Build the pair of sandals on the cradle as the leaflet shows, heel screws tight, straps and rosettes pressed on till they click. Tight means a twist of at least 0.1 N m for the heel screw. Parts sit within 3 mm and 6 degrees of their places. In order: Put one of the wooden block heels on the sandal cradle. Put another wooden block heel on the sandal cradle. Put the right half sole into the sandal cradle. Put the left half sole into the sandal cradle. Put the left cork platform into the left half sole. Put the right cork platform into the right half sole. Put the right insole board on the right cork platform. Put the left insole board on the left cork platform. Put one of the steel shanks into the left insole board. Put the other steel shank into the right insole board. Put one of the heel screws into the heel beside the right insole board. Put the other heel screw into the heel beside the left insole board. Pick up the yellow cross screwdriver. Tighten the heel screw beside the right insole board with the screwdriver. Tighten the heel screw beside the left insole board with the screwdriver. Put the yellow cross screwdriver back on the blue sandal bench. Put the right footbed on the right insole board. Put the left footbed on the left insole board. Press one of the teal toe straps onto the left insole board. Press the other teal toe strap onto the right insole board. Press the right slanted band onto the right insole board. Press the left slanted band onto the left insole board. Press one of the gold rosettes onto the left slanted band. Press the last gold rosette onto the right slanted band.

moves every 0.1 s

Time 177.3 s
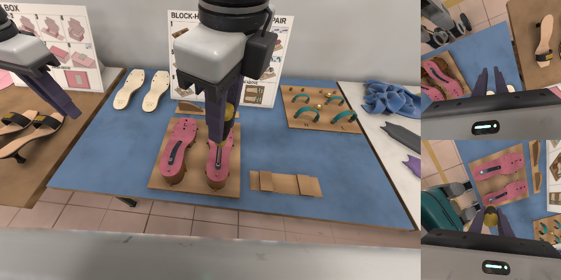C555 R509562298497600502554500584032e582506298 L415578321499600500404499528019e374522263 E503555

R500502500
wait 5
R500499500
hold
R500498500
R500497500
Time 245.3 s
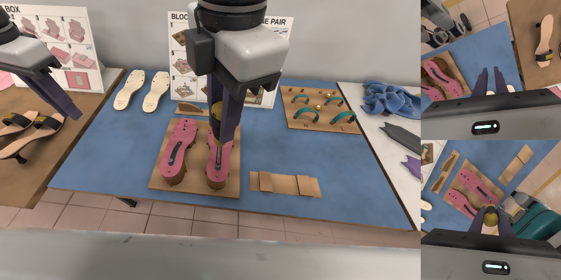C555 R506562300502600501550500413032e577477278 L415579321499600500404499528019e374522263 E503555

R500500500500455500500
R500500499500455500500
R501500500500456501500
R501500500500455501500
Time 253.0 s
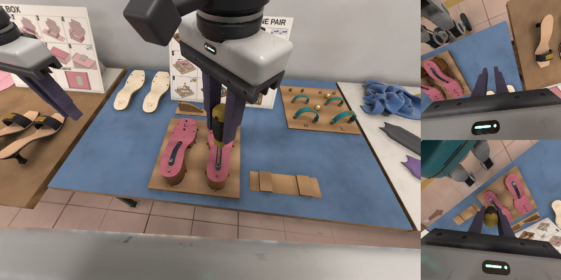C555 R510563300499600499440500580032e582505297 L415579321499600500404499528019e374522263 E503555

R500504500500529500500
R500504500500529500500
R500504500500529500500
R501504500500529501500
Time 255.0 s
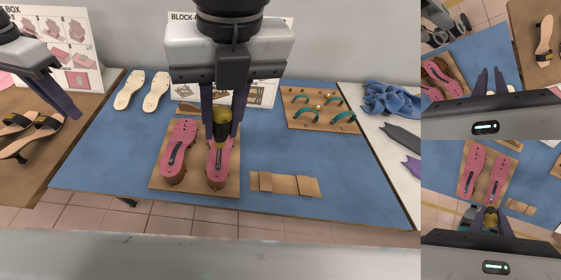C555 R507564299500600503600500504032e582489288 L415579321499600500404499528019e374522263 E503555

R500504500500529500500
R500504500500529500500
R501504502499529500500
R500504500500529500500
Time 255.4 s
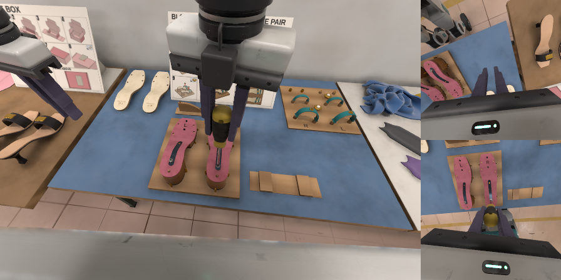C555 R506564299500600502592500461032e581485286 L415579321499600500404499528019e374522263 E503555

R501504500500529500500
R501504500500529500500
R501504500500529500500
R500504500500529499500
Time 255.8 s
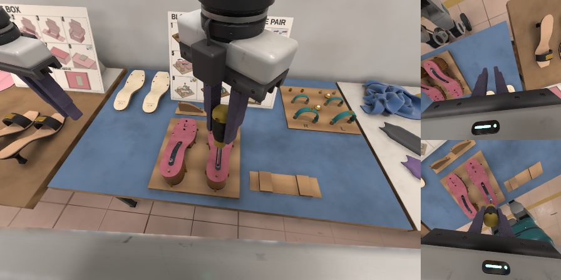C555 R506564300501600502567501426032e580482282 L415579321499600500404499528019e374522263 E503555

R499504500500529499500
R499504500500529499500
R501504500500529500500
R501504500500529500500
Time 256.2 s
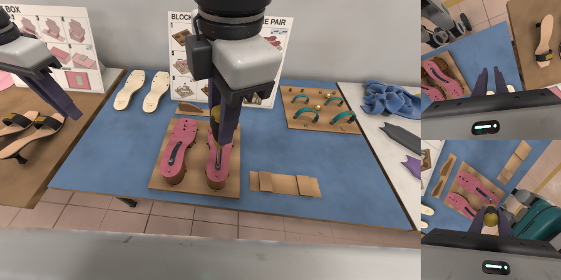C555 R506564301502600501530500405032e578478279 L415579321499600500404499528019e374522263 E503555

R501502500500523500500
R501499500500509500500
R501498500500499500500
R500499500500496499500
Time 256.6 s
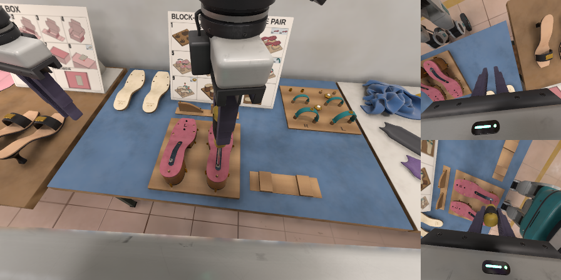C555 R506563301502600500513500401032e577476276 L415579321499600500404499528019e374522263 E503555

R499499500500497499500
R500499500500498500500
R501498500
R501497500
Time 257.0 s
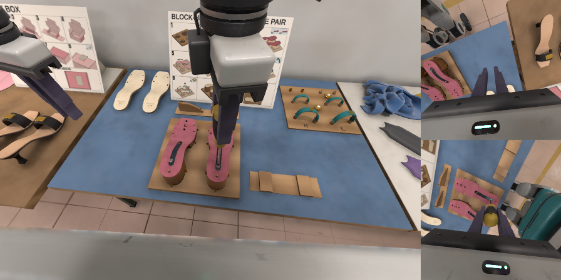C555 R506563301502600500516500401032e577476277 L415579321499600500404499528019e374522263 E503555

hold
hold
hold
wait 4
R500500500500498500500
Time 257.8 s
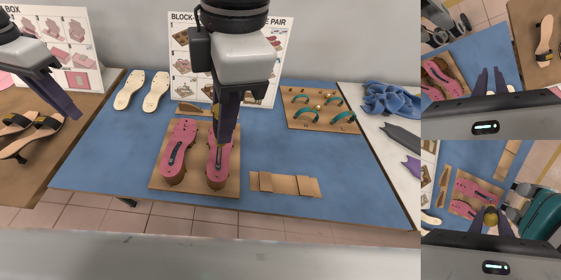C555 R506562301502600501516500401032e577476277 L415579321499600500404499528019e374522263 E503555

R500500500500483500500
R500500500500465500500
R501500500500457500500
R500500500500456500500
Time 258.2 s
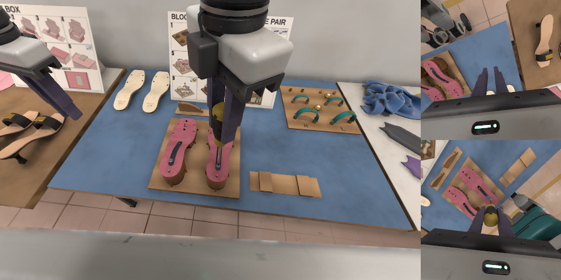C555 R506562300502600501556500417032e580480281 L415579321499600500404499528019e374522263 E503555

R500500501500455500500
R500500501500455500500
R500500500500455500500
R500500500500455500500
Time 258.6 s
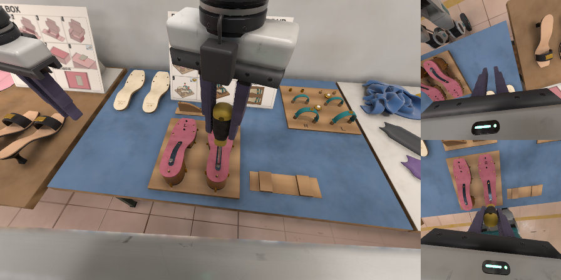C555 R507562299501600502596500471032e582487287 L415579321499600500404499528019e374522263 E503555

R500500500500456500500
R500500500500456500500e502511508
R500500499500455500500
R500500499500455500500
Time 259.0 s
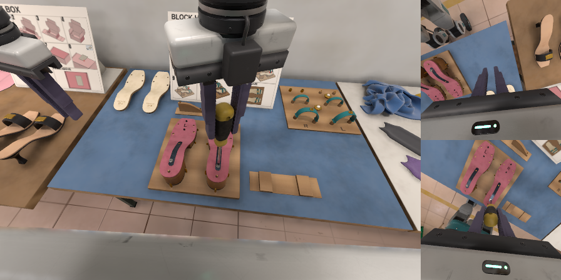C555 R508562298499600502593500537032e582493291 L415579321499600500404499528019e374522263 E503555

R500500500500455500500
R500500500500455500500
R500500499500455500500
R500500499500455500500e500511506
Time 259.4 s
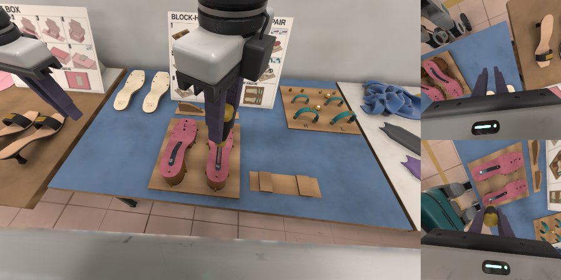C555 R509563298498600501548500588032e583499295 L415579321499600500404499528019e374522263 E503555

R501500501499455500500
R501500500500455500500
R500500500500455500500
R499500500500455499500
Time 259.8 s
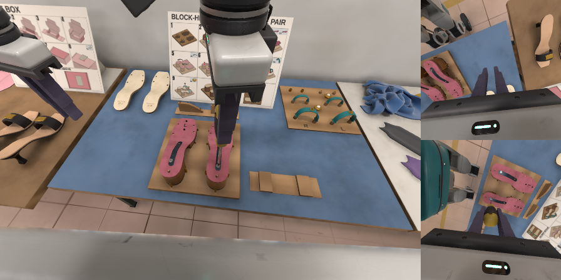C555 R510562299497600500482500598032e583505297 L415579321499600500404499528019e374522263 E503555

R498500499500455499500e497509505
R499500500500455500500
R501500500500455500500
R501500500500455500500e500505501
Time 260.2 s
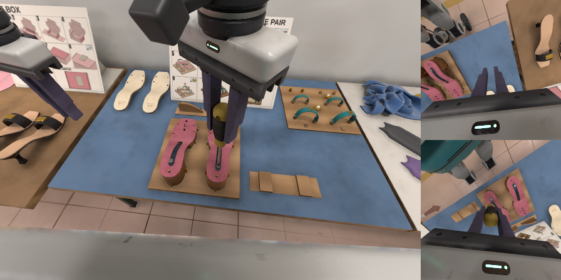C555 R510563301499600498424500565032e581510299 L415579321499600500404499528019e374522263 E503555

R500499500500455500500e501497498
R500499500500455500500
R500500500500455500500e500499500
R500501500500457499500e500496499
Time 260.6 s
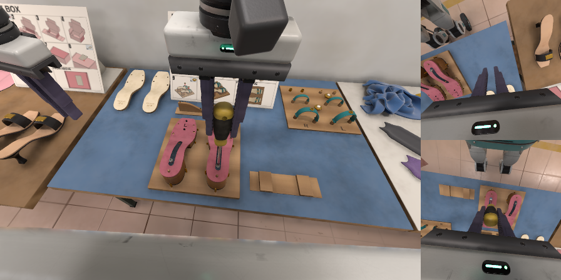C555 R509562302500600498400500502032e582509299 L415579321499600500404499528019e374522263 E503555

R499500500500472499500
R499499500500490500500
hold
hold
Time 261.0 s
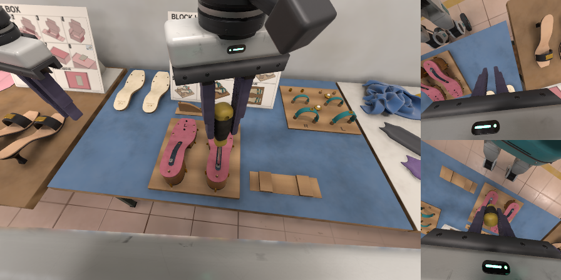C555 R509562302501600498403500478032e582509299 L415579321499600500404499528019e374522263 E503555

R500500500
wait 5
R499500500
hold
hold
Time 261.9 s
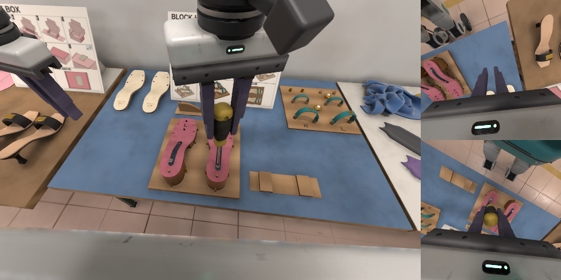C555 R508563302501600498402500478032e581509299 L415579321499600500404499528019e374522263 E503555

hold
R500499500500499500500
hold
R500500500
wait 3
R500500500
R500501500
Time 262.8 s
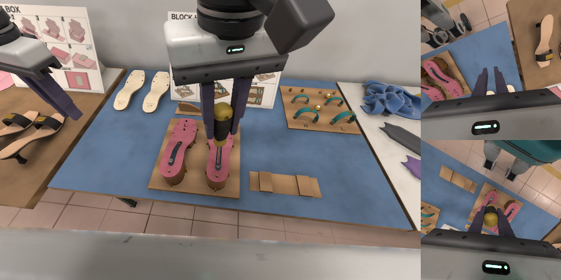C555 R508563302501600498403500477032e581509299 L415579321499600500404499528019e374522263 E503555

R500502500
R500502500
R500502500
R500503500
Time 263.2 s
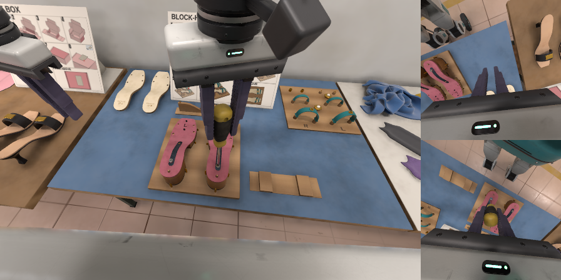C555 R508563302501600498403500477032e581510300 L415579321499600500404499528019e374522263 E503555

R500503500
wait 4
R500502500
hold
R500503500
hold
R500504500
R500504500500506500500
R500504500500517500500
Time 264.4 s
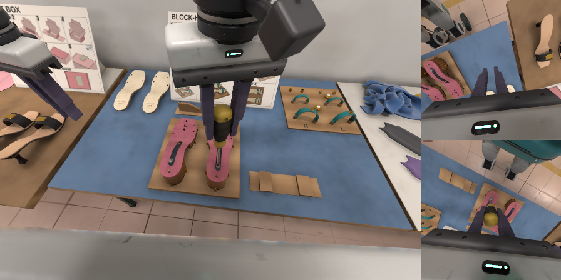C555 R509564302501600498401500484032e581510300 L415579321499600500404499528019e374522263 E503555

R500504500500525500500
R500504500500528500500
R500504500500529500500
R500504500500529500500
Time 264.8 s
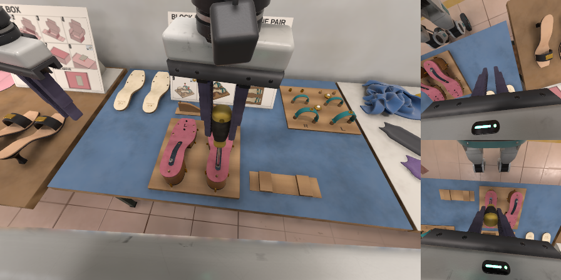C555 R509564301500600498403501526032e582507299 L415579321499600500404499528019e374522263 E503555

R501504500500529501500
R501504500500529501500
R500504500500529500500
R500504501499529500500
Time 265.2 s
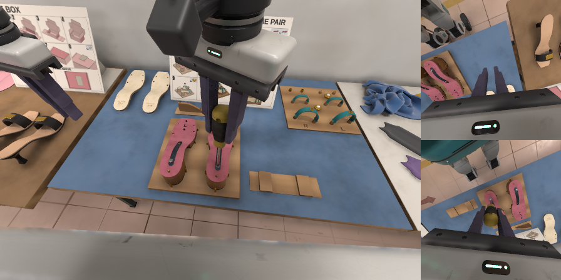C555 R510564301499600499423500564032e582505297 L415579321499600500404499528019e374522263 E503555

R500504501499529500500
R500504500500529500500
R500504500500529500500
R500504500500529500500
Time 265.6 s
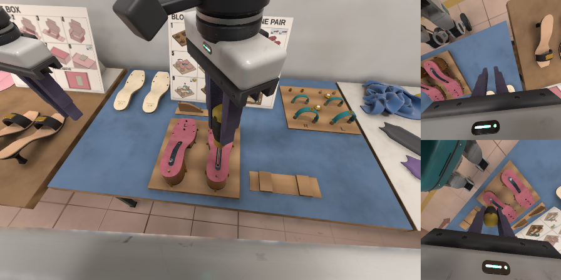C555 R510564300498600499457500590032e582502296 L415579321499600500404499528019e374522263 E503555

R500504500500530500500
R500504500500530500500
R500504500500529500500
R500504500500529500500
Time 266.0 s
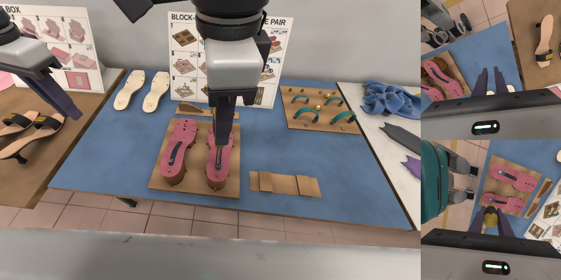C555 R509564299498600500499500600032e582499295 L415579321499600500404499528019e374522263 E503555

R500504500500529500500
R500504500500529500500
R500504500500529500500
R500504500500529500500
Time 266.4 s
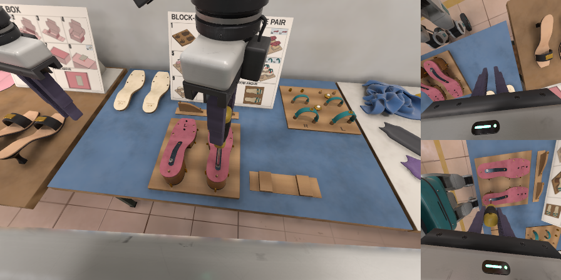C555 R509564299498600501542500591032e582496293 L415579321499600500404499528019e374522263 E503555

R500504500500529500500
R500504500500529500500
R501504500500529501500
R501504500500529501500
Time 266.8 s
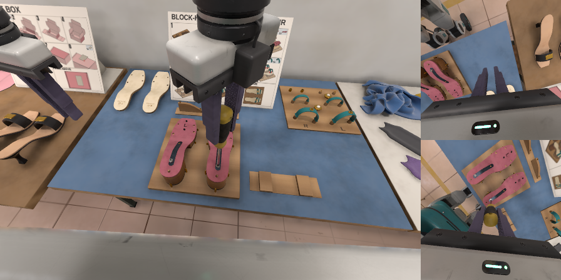C555 R508564298498600502576500565032e582493291 L415579321499600500404499528019e374522263 E503555

R500504500500529500500
R500504500500529500500
R500504500500529500500
R500504500500529500500
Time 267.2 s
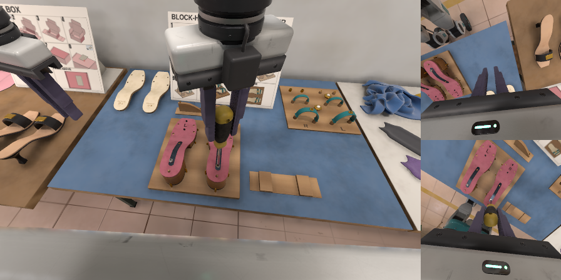C555 R507564298499600502596500527032e582489288 L415579321499600500404499528019e374522263 E503555

R500504500500529500500
R501504500500529500500
R501504500500529500500
R501504500500529500500
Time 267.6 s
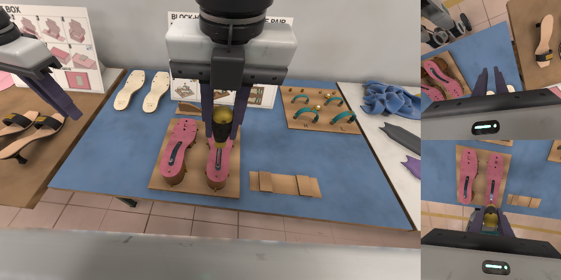C555 R507564299500600503599501484032e581486286 L415579321499600500404499528019e374522263 E503555

R501504500500529500500
R499505500500529499500
R499504500500529499500
R501504500500529500500
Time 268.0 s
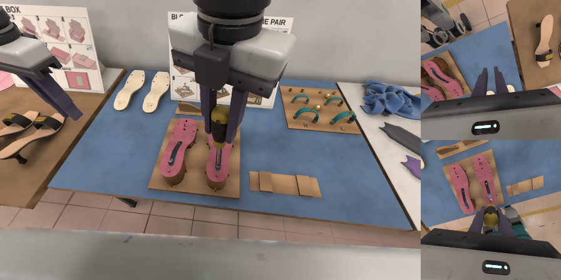C555 R506564300501600502583500444032e579482283 L415579321499600500404499528019e374522263 E503555

R501504500500529500500
R501505500500529500500
R501504499500529500500
R501504499500529500500
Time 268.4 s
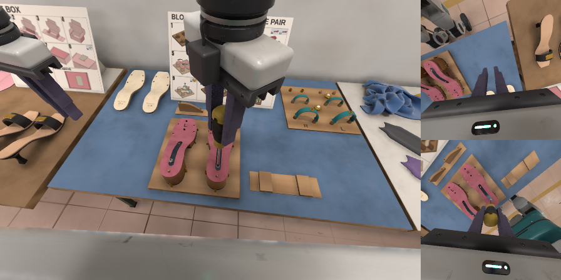C555 R506564300501600502551501414032e578478279 L415579321499600500404499528019e374522263 E503555

R500504501499529499500
R500504501499529499500
R501502499500523500500
R501499500500510500500
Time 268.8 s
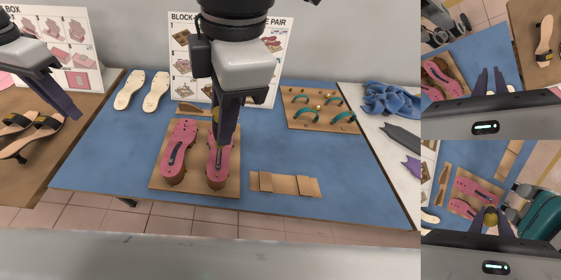C555 R506564301502600501518501402032e576475275 L415579321499600500404499528019e374522263 E503555

R501499499500499500500
R499499499500496499500
R500499500500496499500
R500498500
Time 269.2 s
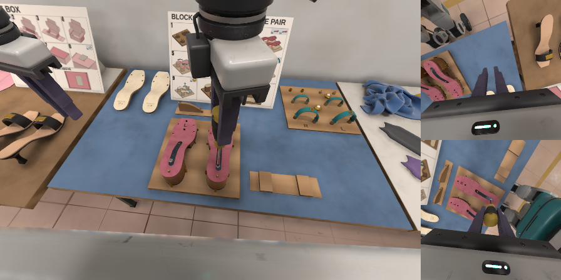C555 R506563301502600501523500403032e576475275 L415579321499600500404499528019e374522263 E503555

R500498500
R500497500
hold
hold
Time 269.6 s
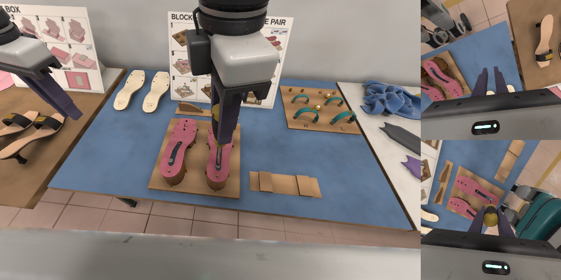C555 R506563301502600501523500403032e576475275 L415579321499600500404499528019e374522263 E503555

hold
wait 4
R500500500500491500500
R500500500500474500500
R500500500500460500500
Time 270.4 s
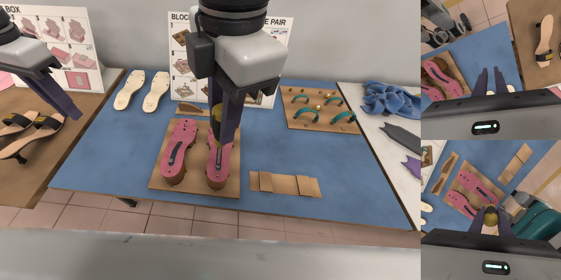C555 R506563300502600501547500412032e577476277 L415579321499600500404499528019e374522263 E503555

R500500499500456500500
R500500499500455500500
R500500500500455500500
R500500501499456500500
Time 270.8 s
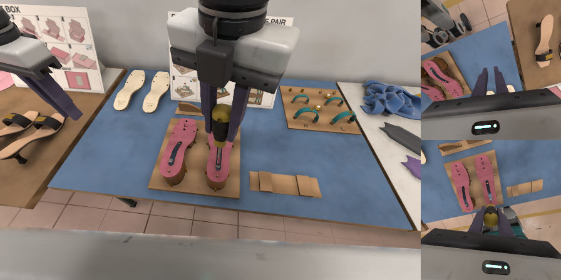C555 R506563299501600502592500462032e580483283 L415579321499600500404499528019e374522263 E503555

R500500501499456500500
R500500500500455500500
R500500500500455500500e503512508
R500500500500455500500
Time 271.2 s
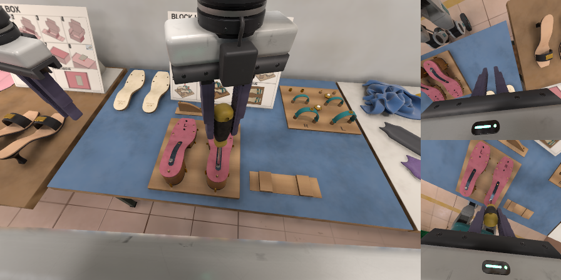C555 R507562298500600502596500528032e582489288 L415579321499600500404499528019e374522263 E503555

R500500500500455500500
R500500500500455500500
R500500499500455500500
R500500499500455500500e502512507
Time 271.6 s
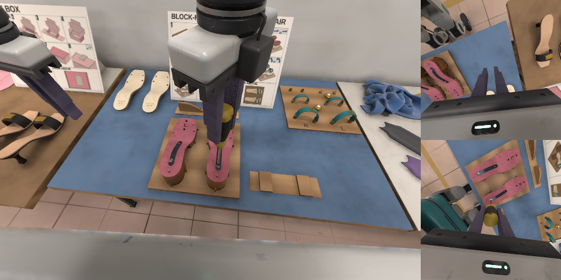C555 R509562298498600502556500583032e582496292 L415579321499600500404499528019e374522263 E503555

R500500500500455500500
R501500501499455500500
R500500501499455500500
R500500500500455500500e499510506
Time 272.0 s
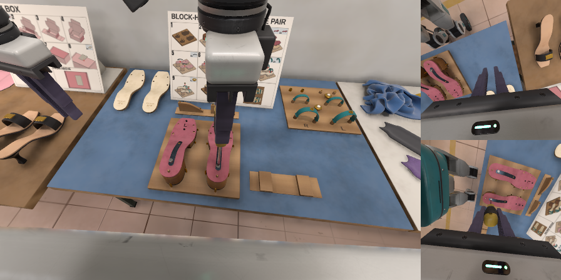C555 R510562299498600499492500600032e582502296 L415579321499600500404499528019e374522263 E503555

R500500500500455500500
R500500500500455500500
R500500500500455500500
R500499500500455500500
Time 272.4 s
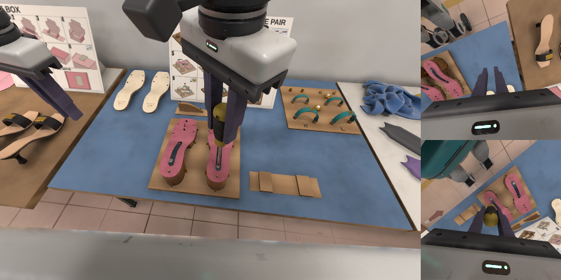C555 R510563300498600498431500572032e582507298 L415579321499600500404499528019e374522263 E503555

R500499500500455500500
R499500500500455499500e498506502
R499500500500455499500e500496498
R500500500500455500500
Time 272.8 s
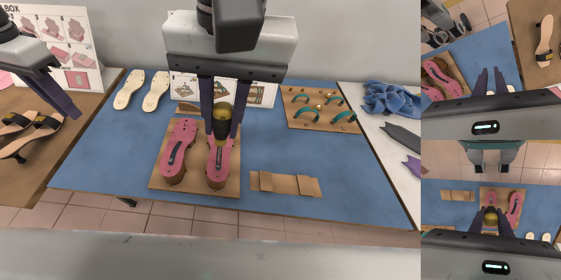C555 R509562302500600498401501512032e581509299 L415579321499600500404499528019e374522263 E503555

R500499500500455500500e502501501
R501500500500464500500e502494498
R501500500500482500500
R500500500
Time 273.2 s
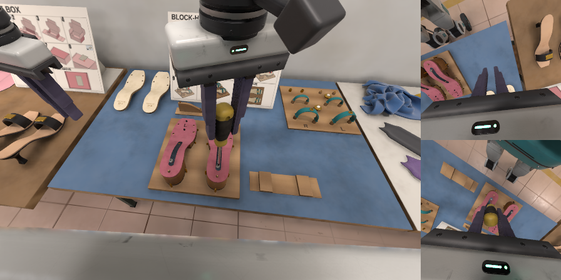C555 R509563302501600498404500471032e582509299 L415579321499600500404499528019e374522263 E503555

hold
R500500500500500500500
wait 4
R499500500
hold
hold
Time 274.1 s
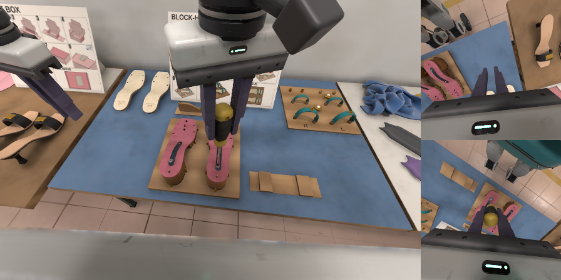C555 R508563302501600498404500471032e582509299 L415579321499600500404499528019e374522263 E503555

hold
hold
R499499500
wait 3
R500501500
R500502501
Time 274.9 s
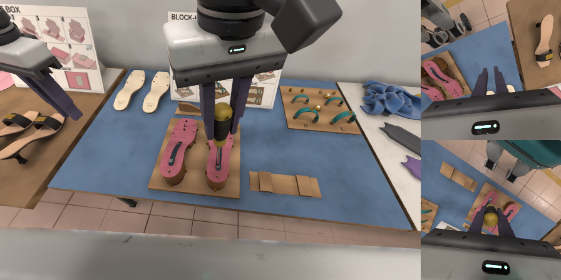C555 R508563302501600498404500471032e582509299 L415579321499600500404499528019e374522263 E503555

R501502501
R501502500
R500502500
R500502500
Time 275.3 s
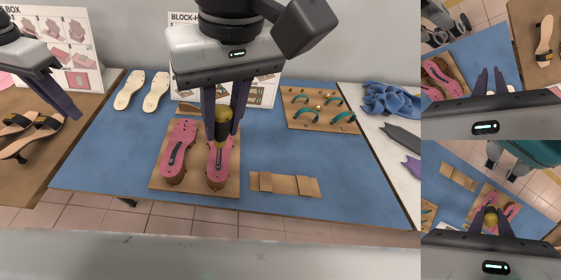C555 R508564302501600498404500471032e582509299 L415579321499600500404499528019e374522263 E503555

R500503500
hold
hold
hold
R500502500
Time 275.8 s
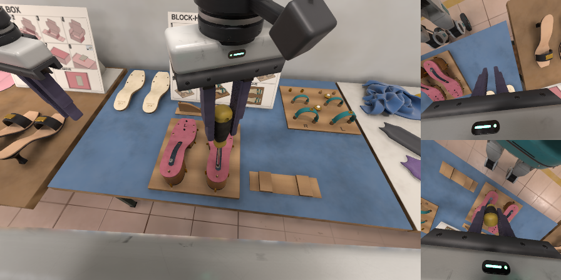C555 R508564302501600498404500471032e582509299 L415579321499600500404499528019e374522263 E503555

hold
hold
R500503500
hold
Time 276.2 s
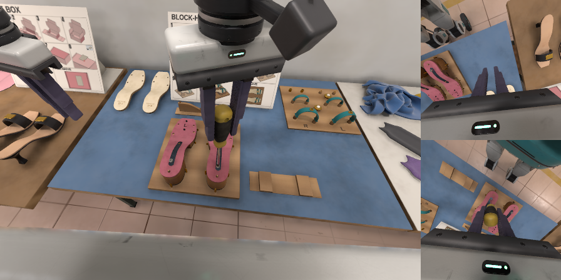C555 R508564302501600498404500471032e582509299 L415579321499600500404499528019e374522263 E503555

R500504500
R500504500500505500500
R500503500500516500500
R500504500500525500500
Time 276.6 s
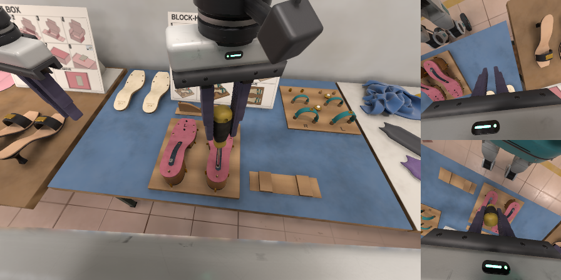C555 R509564302501600498401500486032e582509299 L415579321499600500404499528019e374522263 E503555

R500504500500529500500
R500504500500529500500
R500504500500529500500
R500504500500529500500
